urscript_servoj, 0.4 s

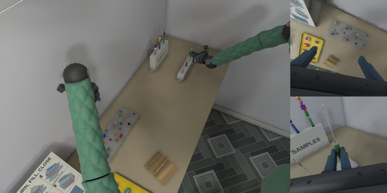R joints 38 90 -87 84 -36 -40 -30, 581 -1004 115, 75 -60 -29, -63 -78 0, 11. L joints 71 0 -51 70 56 -116 55, 888 -150 421, 0 0 -100, 0 -100 0, 110. Torso joints 834. Base. Camera 501 207 1123, 22 -56 -80, -94 -33 -2
servoj([0.6714, 1.5733, -1.5244, 1.4673, -0.6257, -0.7023, -0.5311]) # right
rq_move(229) # right
servoj([1.2467, 0.0030, -0.8954, 1.2235, 0.9716, -2.0281, 0.9593]) # left
rq_move(0) # left
set_torso([0.834])
set_base([0.000, 0.000, 0.0000])

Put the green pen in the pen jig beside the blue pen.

servoj([0.6624, 1.5537, -1.5270, 1.4466, -0.6360, -0.7077, -0.5138]) # right
rq_move(236) # right
servoj([1.2474, 0.0015, -0.8961, 1.2198, 0.9713, -2.0271, 0.9581]) # left
set_base([0.000, 0.000, 0.0003])
